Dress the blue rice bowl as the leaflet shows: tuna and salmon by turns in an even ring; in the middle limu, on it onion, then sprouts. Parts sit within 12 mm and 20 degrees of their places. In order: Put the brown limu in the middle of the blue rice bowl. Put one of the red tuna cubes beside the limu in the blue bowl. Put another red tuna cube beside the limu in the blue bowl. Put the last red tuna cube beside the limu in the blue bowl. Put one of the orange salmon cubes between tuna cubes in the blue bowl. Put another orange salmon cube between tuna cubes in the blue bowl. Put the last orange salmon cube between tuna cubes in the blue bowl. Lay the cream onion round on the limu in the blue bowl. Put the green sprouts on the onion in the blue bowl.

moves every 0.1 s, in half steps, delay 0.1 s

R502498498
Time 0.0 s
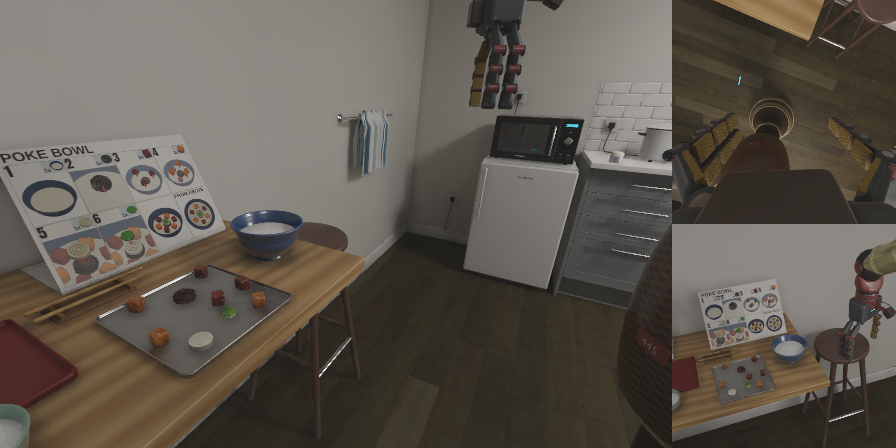C521 R566506409501600501513499599132e648391362

B502500500
B506500500
B511500500
B517500500
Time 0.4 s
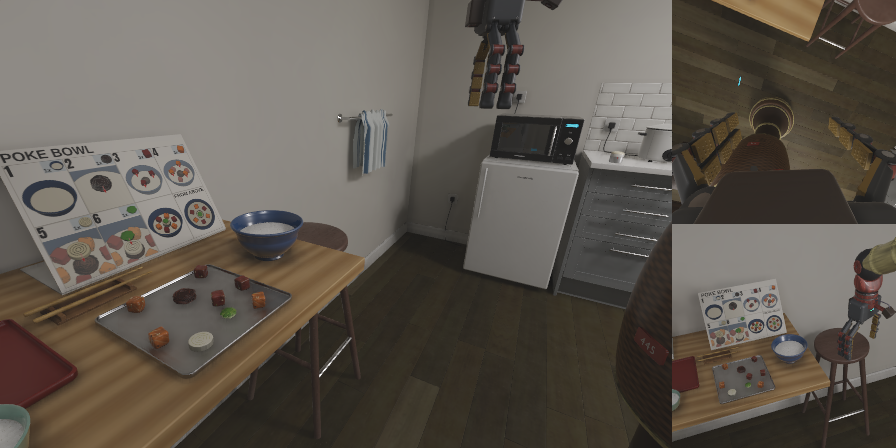C521 R565506409500600501513499599132e647391362

B523500500
B528500500
R502496500 B533500500
B537500501
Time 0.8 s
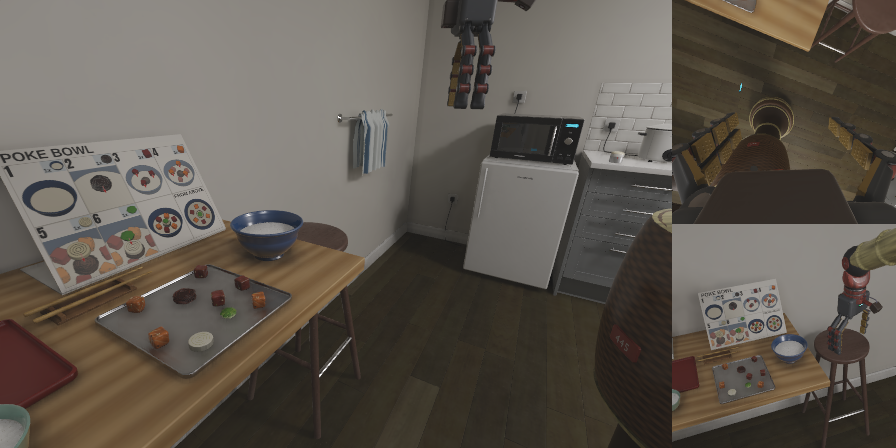C521 R554507410501600501513499599132e637391364

B539500501
B541500500
B542501500
B543501500
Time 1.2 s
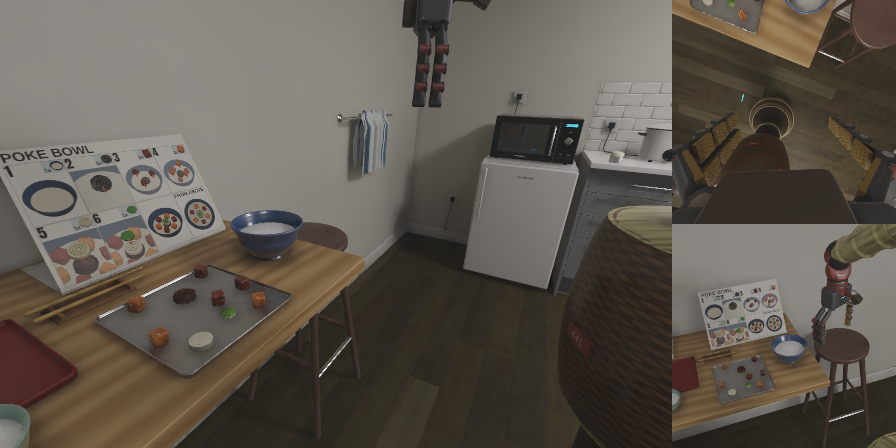C521 R537506413501600501513499599132e621391366

B542500500
B541500500
B538500501
B535500501
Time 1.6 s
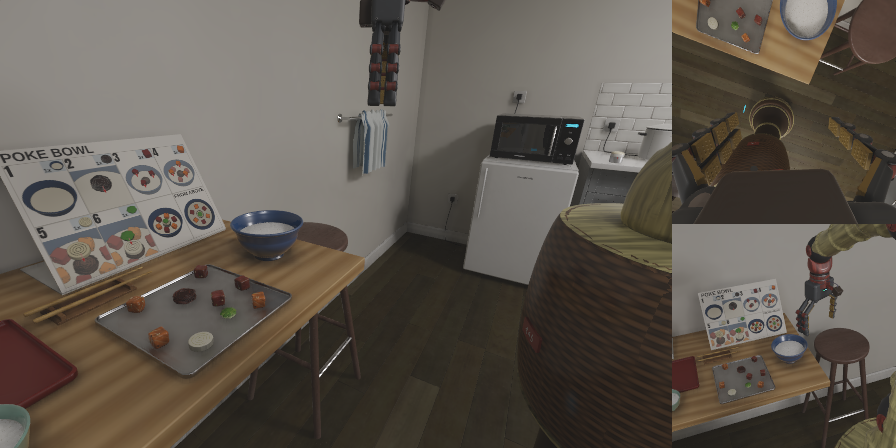C521 R520506415501600501513499599132e604391368

B531500500
B527500500
B522500500
B516500500
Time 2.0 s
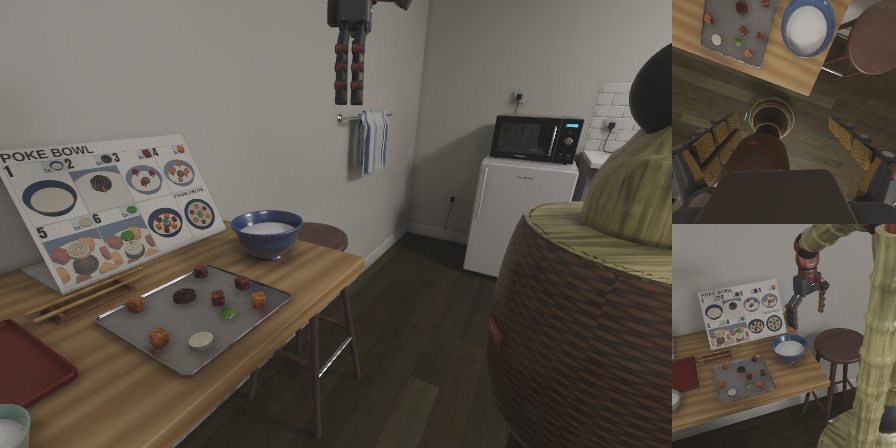C521 R507506416501600501513499599132e591391370

B510500500
hold
hold
hold
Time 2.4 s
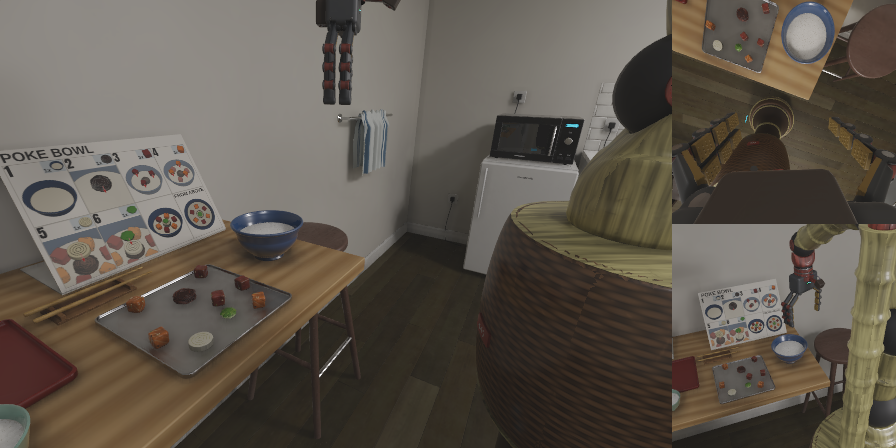C521 R504506417501600501513499599132e586391370

R487490496500502500460
R467488490500506500460
R445498480500510500460
R426512473498514502500
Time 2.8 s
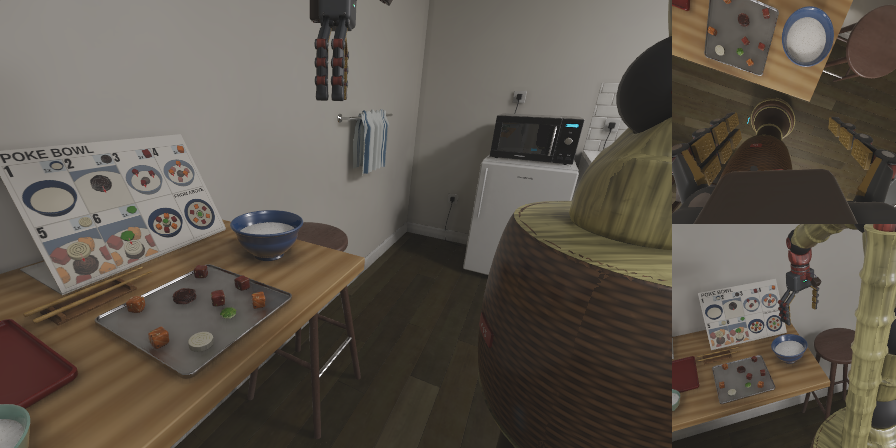C521 R499505415501600501516499599132e584391371

R412528468498514502500
R406538467500514502460
R406544467500514502460
R408548466500514502460
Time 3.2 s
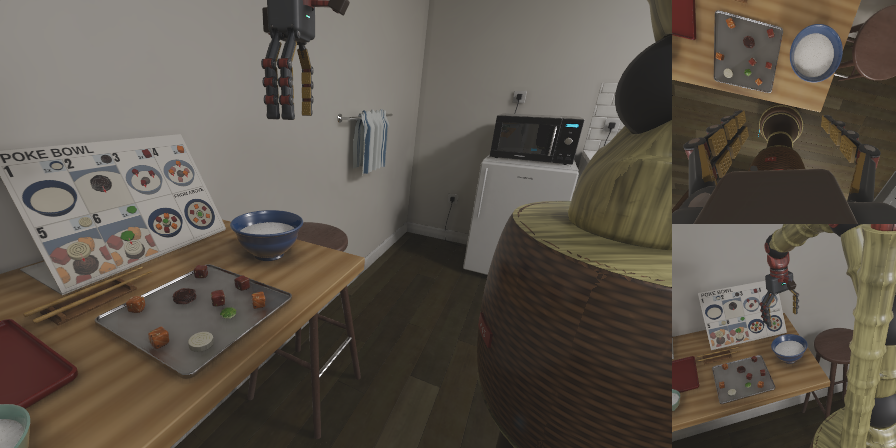C521 R480512409501600500527499596111e569396374

R412554468499514504460
R414558469499514504460
R416562471499514504468
R418566471500514502500
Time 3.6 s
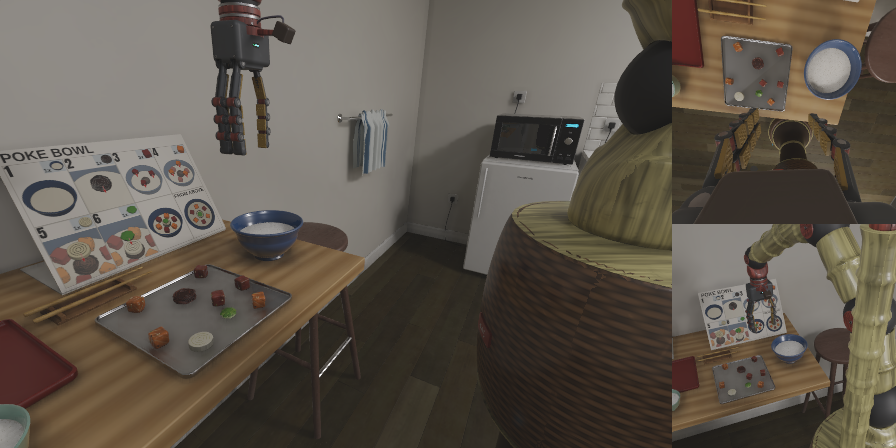C521 R460524402501600500537500593074e552405376

R422572472500514502500
R425576475500514502500
R431580478499514504500
R437586479499514504500
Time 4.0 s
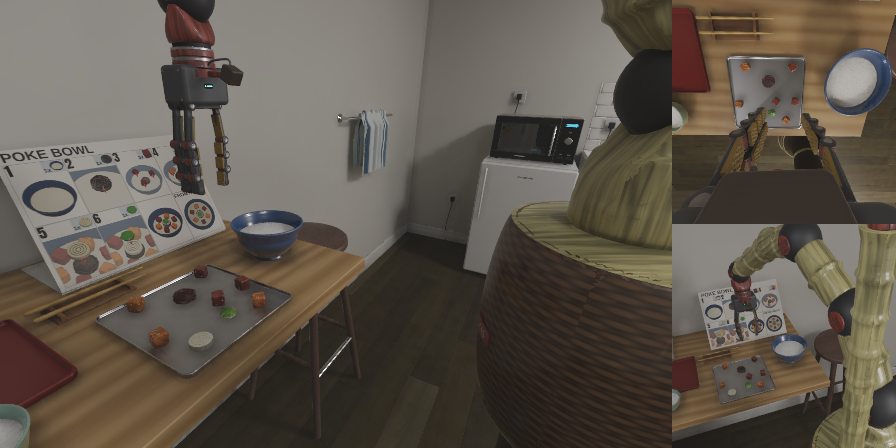C521 R443540397502600500546499589056e534417376

R447592481500514502500
R454596486502514502500
R467594490501514504500
R479588494499514504500
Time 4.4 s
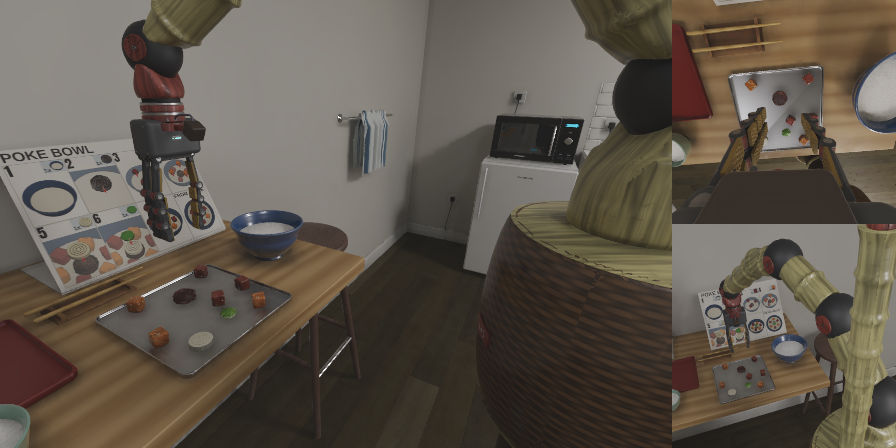C521 R431561393501600500555499583056e520433376

R490568498499512504500
R498544502500508502500
R504520503500504502500
hold
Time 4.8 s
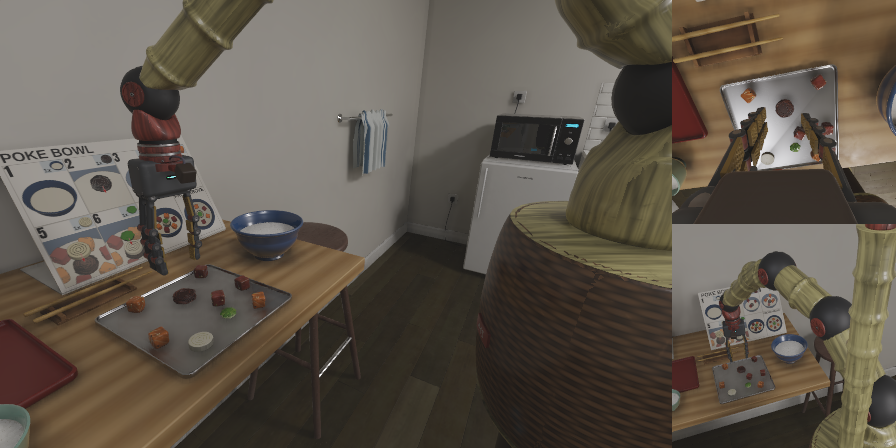C521 R428574392501600500561499579056e513443376

hold
R502496500
hold
hold
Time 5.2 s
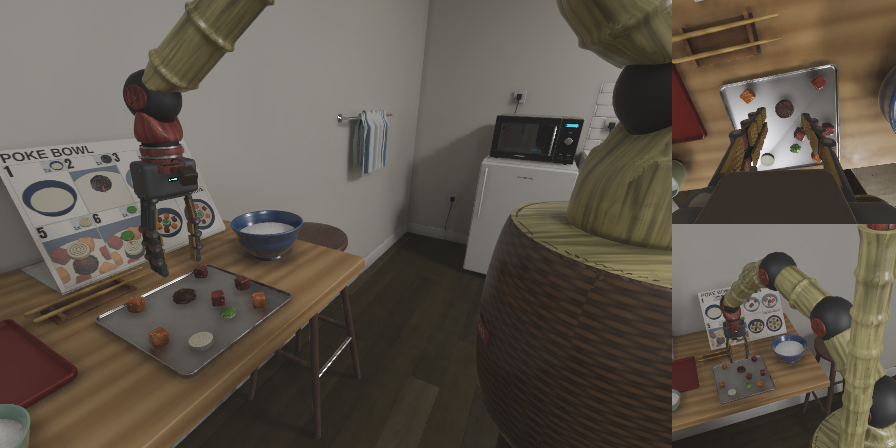C521 R428575392500600500562500579056e513443376

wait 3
R504494503
R506492503
hold
hold
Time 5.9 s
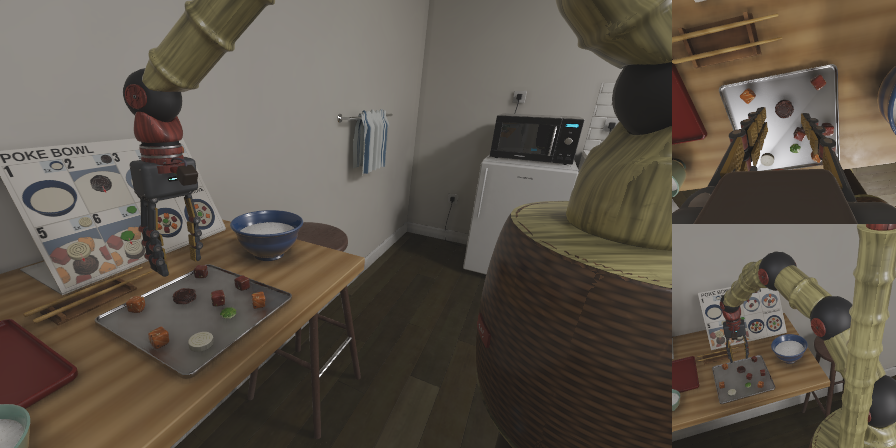C521 R429574392500600500562500579056e514443376

hold
R504514499
R508534499
R508554499
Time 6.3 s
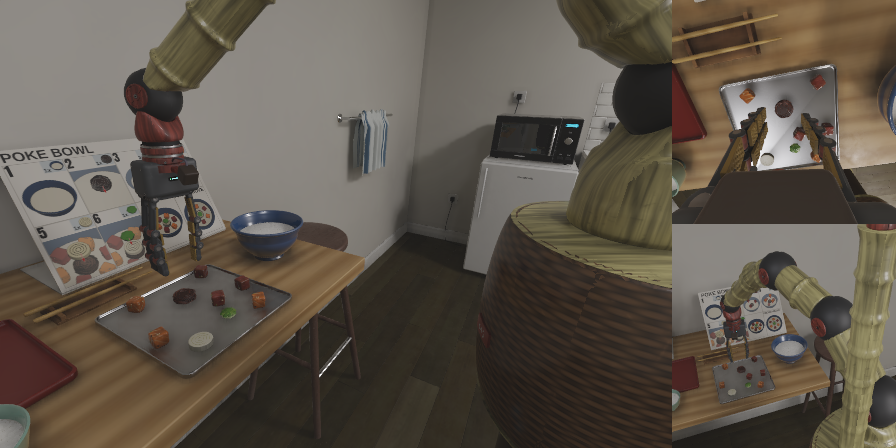C521 R429575392500600500562500579056e513443376

R504560501
R504554501
R502536500
R504514501
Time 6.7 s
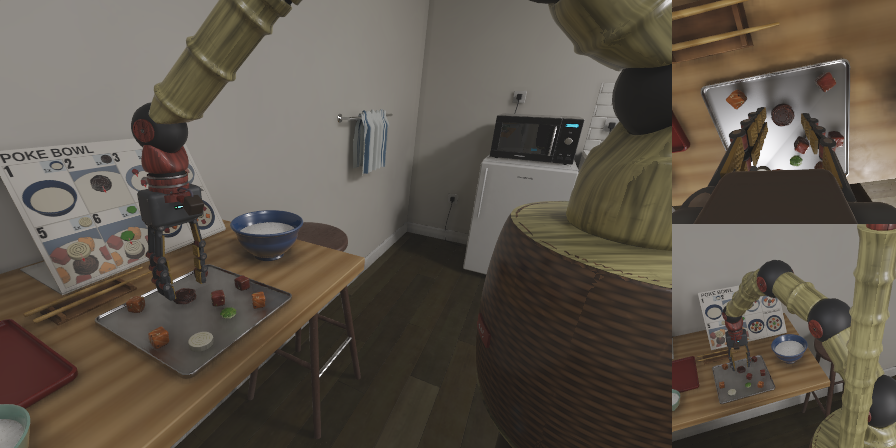C521 R430588392501600500562500579056e510451377

R504500501
hold
hold
R502498502500500500481
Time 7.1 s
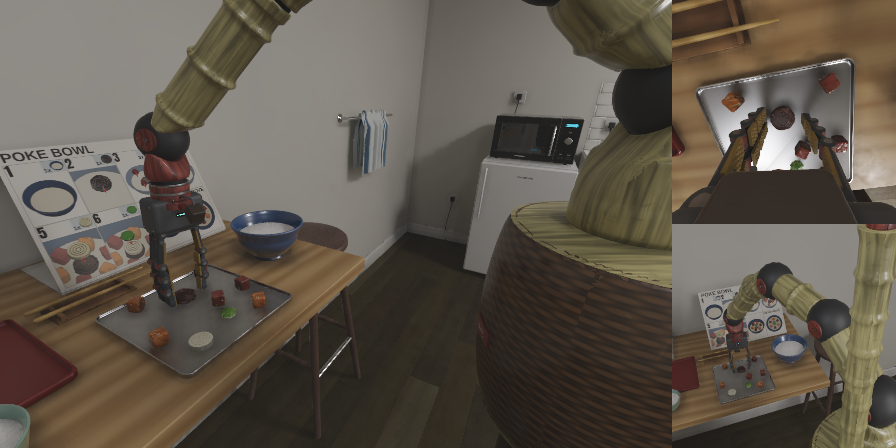C521 R430590392500600500561500579056e509452377

hold
hold
hold
hold
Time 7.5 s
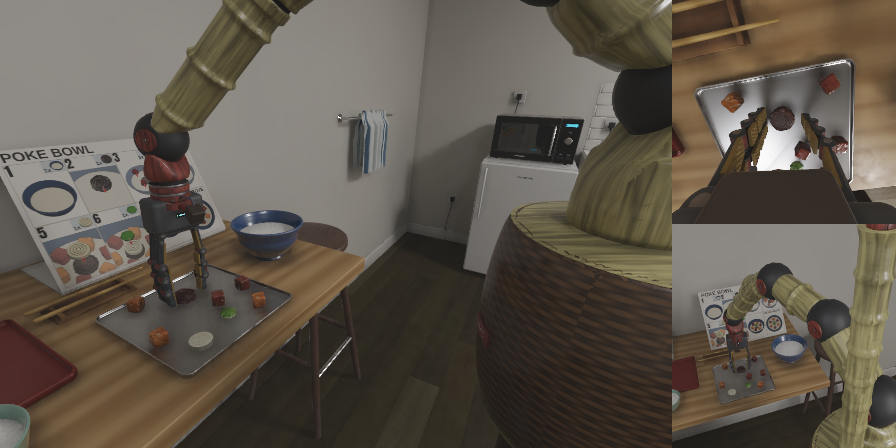C521 R430590392500600500561500579054e509452377

hold
hold
hold
R502494500
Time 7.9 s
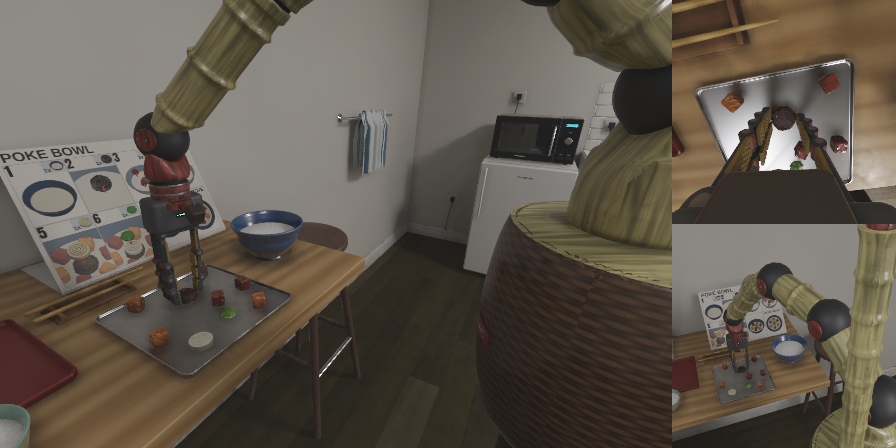C521 R430590392500600500561500579039e509452377

R502480500
R504460501
R508432510
R516414523
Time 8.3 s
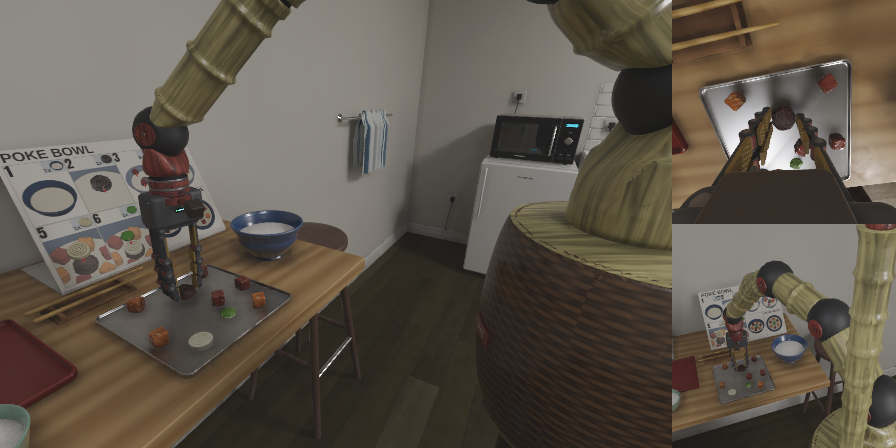C521 R430586392500600500561500579039e511450377

R526410547
R539420566
R547434581
R549448590
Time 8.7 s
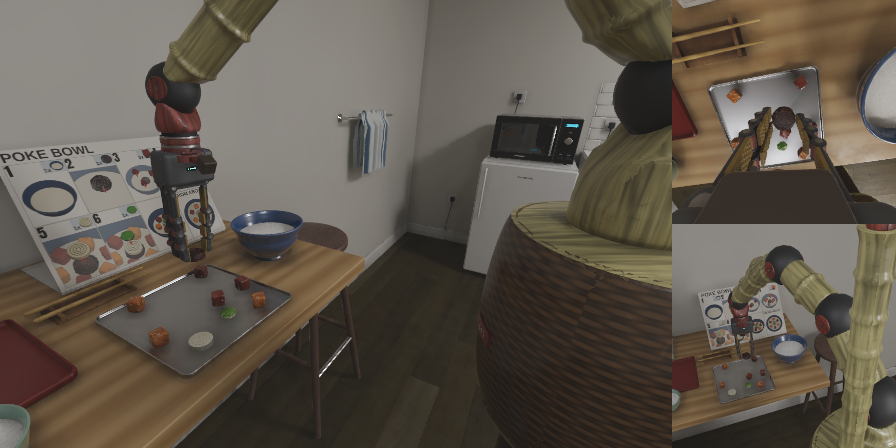C521 R435569401500600500561500579039e518437380

R554462597
R556472599
R558482599
R556488597
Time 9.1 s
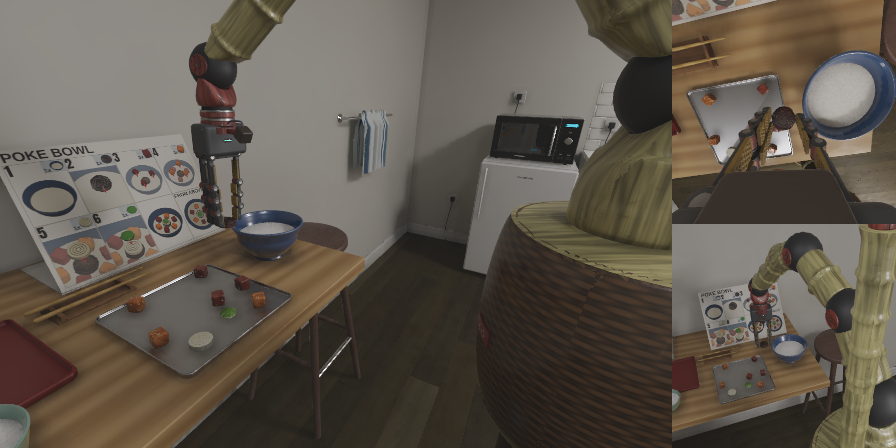C521 R446561421500600499562501579039e527430390

R555496591
R549504582502500500500
R534510559
R522514534
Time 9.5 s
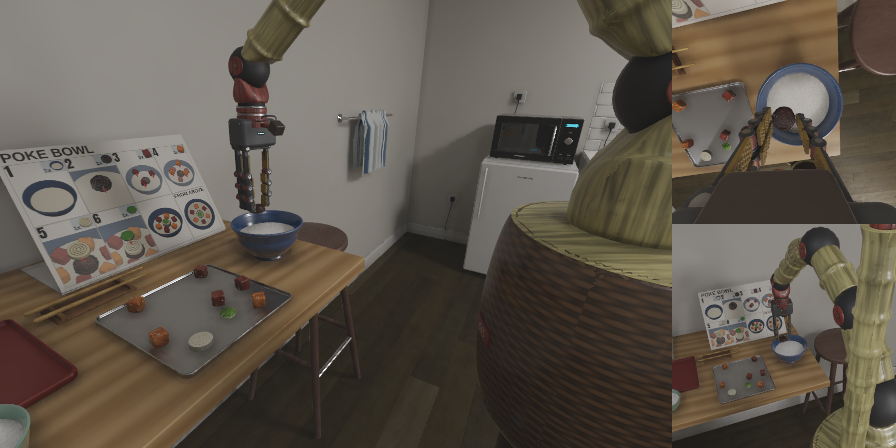C521 R457561440500600499561501579039e533429399

R510508514
hold
hold
R503496496
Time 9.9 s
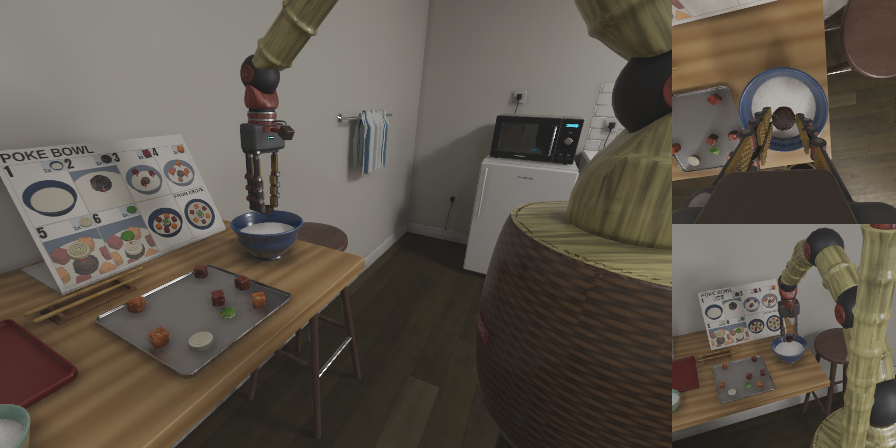C521 R460563446500600500561500579039e533430402

hold
hold
hold
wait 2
R501496494
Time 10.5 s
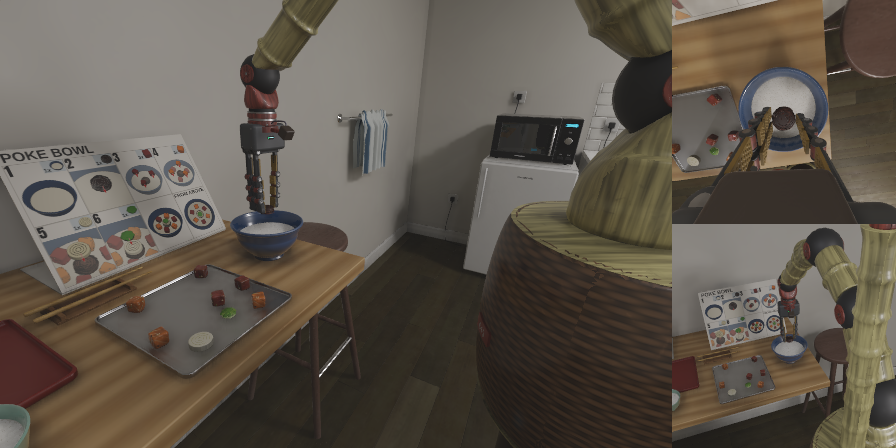C521 R460563445500600500562500579039e533430402

hold
hold
hold
R505510495
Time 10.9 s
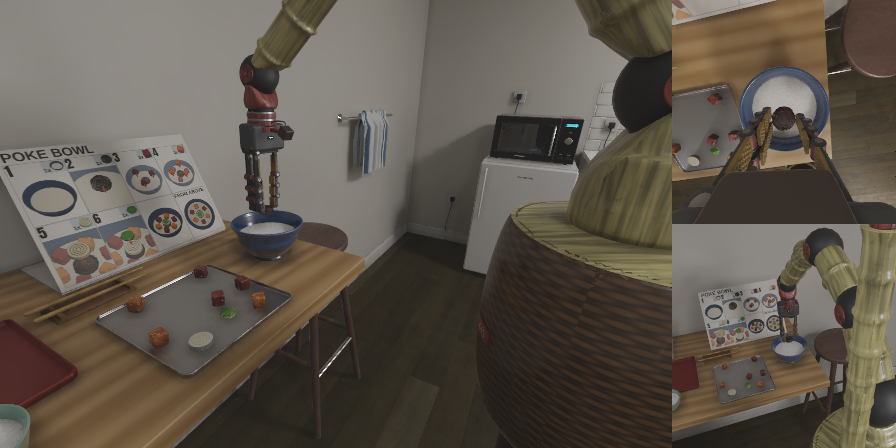C521 R460563445500600500561500579039e533430402

R505526493
R505544493
R503548494
R505542497
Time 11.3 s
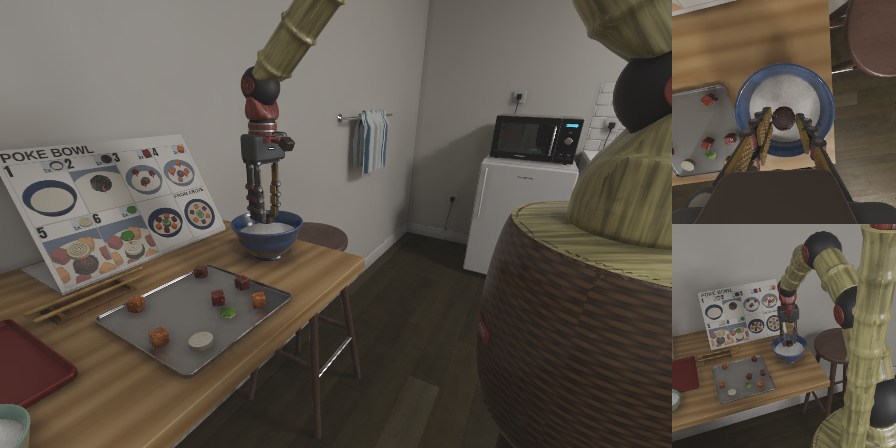C521 R460570444500600500561500579039e531433403

R505528497500500500511
R502512498
hold
R502500498
